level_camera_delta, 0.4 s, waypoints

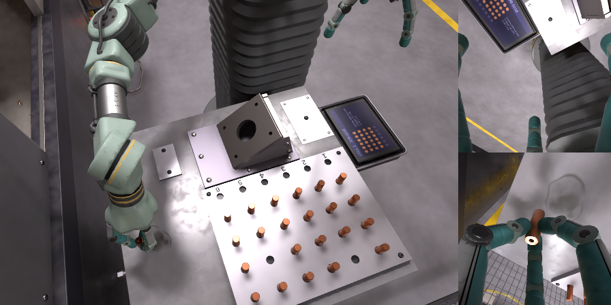R -197 633 149, -6 95 -32, 94 16 30, 10, tips 0 -13 146, 11 6 146, -11 7 147. L 271 386 523, 0 100 0, -95 0 -32, 142, tips 0 82 147, 71 -41 147, -71 -41 147. Camera 705, -1 87 50, 100 1 0

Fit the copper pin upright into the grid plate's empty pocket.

R555455543500500500490t500516491i477487484m523486483 L549500518
